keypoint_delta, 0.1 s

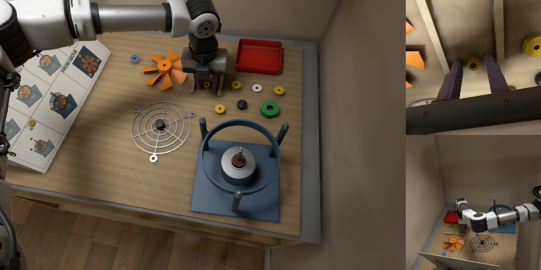R -26 579 446, 0 100 -1, 99 0 -13, 34. Base. Camera 605, -6 90 44, 100 6 0

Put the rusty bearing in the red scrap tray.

R504458487487500502513500498 B500500500
